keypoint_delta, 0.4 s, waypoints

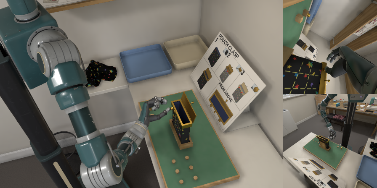R 28 882 773, 95 -6 31, -31 -26 91, 21, tips 15 29 124, 23 65 125, 6 65 125, -10 41 66, -21 39 59. Base. Camera 1066, -6 72 69, 100 9 0

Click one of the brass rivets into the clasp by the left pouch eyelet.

R503499500502502496499499504t500499500i500500500m500500500r500500500l501500500 B500500500
